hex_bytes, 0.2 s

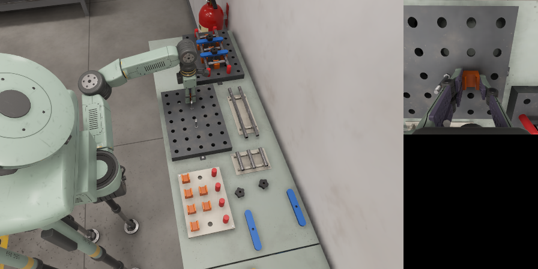R -56 946 822, 0 100 0, -20 0 98, 29. Base. Camera 1006, 0 84 55, 100 0 0

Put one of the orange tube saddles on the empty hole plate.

7FF80080E800800800FD2800800800
